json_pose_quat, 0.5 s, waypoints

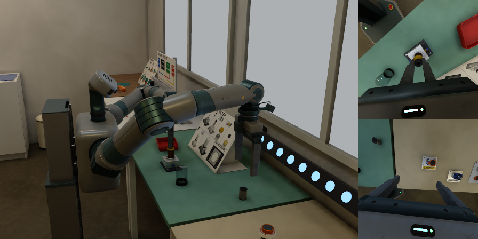R 540 -480 338, 0 0 -100, 0 -100 0, 128. L 430 254 130, -1 0 -100, 39 92 0, 26. Base. Camera 39 -1575 890, 22 92 -31, 97 -23 0
{"right": {"position": [0.540, -0.480, 0.338], "rotation": [0.000, -1.000, 0.000, 0.001], "gripper": 0.128}, "left": {"position": [0.430, 0.254, 0.130], "rotation": [0.003, -0.197, -0.980, 0.000], "gripper": 0.026}, "base": [0.000, 0.000, 0.000]}

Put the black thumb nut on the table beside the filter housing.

{"left": {"position": [0.430, 0.254, 0.132], "rotation": [0.001, 0.226, -0.974, -0.001], "gripper": 0.000}}
